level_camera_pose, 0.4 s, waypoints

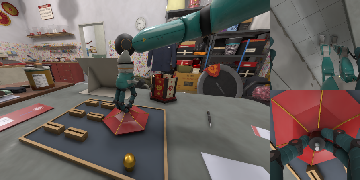R -33 197 338, 0 100 0, -61 0 -79, 19, tips 0 -17 145, 12 18 147, -12 20 147. L -396 -62 -37, 0 100 0, 70 0 72, 126, tips 0 75 145, 12 -74 147, -12 -74 147. Base. Head -46 20. Camera 270, 0 34 94, 100 0 0
R492549334500600500439500421019t500500500i500500500m500500500 L401484241500600500570500572126t500500500i500500500m500500500 B500500500 E500500

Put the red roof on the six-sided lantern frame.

R492547334500600500439500421001t500518491i500486494m500483493 E502504
